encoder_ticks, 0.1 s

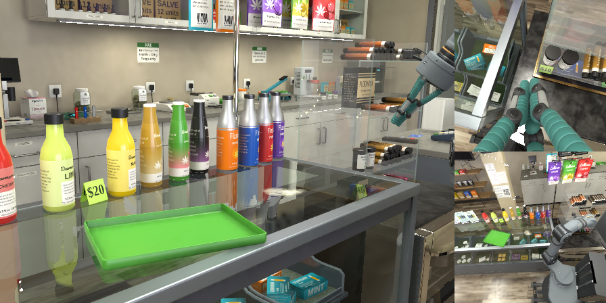R joints 38 101 6 98 11 85 24, 34 -441 278, 26 -51 -82, -36 -84 40, 2. Torso joints 719. Base. Camera 1094 449 442, -49 -85 -19, -87 50 1
2483,3200,2111,3159,2175,3017,2315,2,719,0,0,2048

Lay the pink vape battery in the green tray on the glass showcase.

2504,3225,2175,3185,2235,2946,2262,0,719,0,0,2048
